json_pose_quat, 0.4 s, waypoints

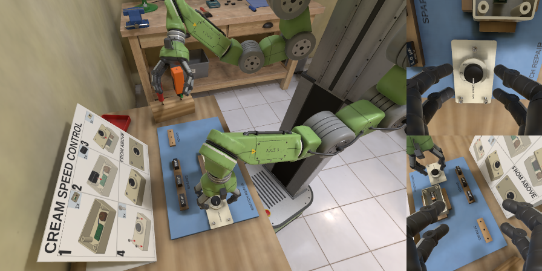R 493 -217 250, 43 56 -71, 79 -61 0, 74, tips 18 -45 146, 18 45 147, -18 46 147, -18 -45 146. L 518 105 65, 0 -1 -100, -96 29 0, 53, tips 19 33 147, 18 -36 146, -18 -36 146, -18 35 146. Base. Camera 669 302 655, -31 -56 -77, -86 50 -2
{"right": {"position": [0.493, -0.217, 0.250], "rotation": [0.168, -0.828, -0.409, -0.344], "gripper": 0.074, "thumb": [0.018, -0.045, 0.146], "index": [0.018, 0.045, 0.147], "middle": [-0.018, 0.046, 0.147], "ring": [-0.018, -0.045, 0.146]}, "left": {"position": [0.518, 0.105, 0.065], "rotation": [0.001, 0.597, -0.802, 0.003], "gripper": 0.053, "thumb": [0.019, 0.033, 0.147], "index": [0.018, -0.036, 0.146], "middle": [-0.018, -0.036, 0.146], "ring": [-0.018, 0.035, 0.146]}, "base": [0.000, 0.000, 0.000]}

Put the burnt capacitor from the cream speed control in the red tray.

{"right": {"gripper": 0.075, "middle": [-0.018, 0.045, 0.147]}, "left": {"position": [0.518, 0.105, 0.069], "rotation": [0.003, 0.597, -0.802, 0.002], "gripper": 0.050, "index": [0.018, -0.034, 0.146], "middle": [-0.018, -0.034, 0.146], "ring": [-0.018, 0.034, 0.146]}}
